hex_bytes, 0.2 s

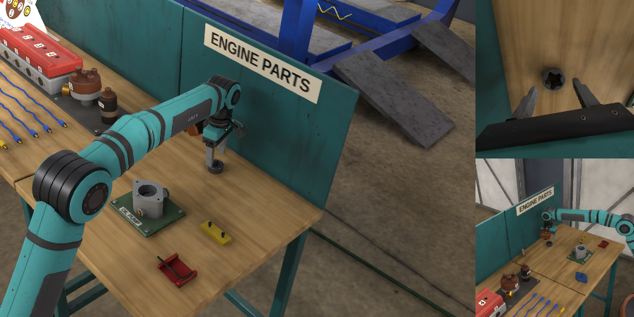R 32 877 1175, 0 100 0, -44 0 -90, 68. Camera 930, 7 60 80, 99 -11 0

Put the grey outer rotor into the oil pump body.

8077EA83A8008007FF61E
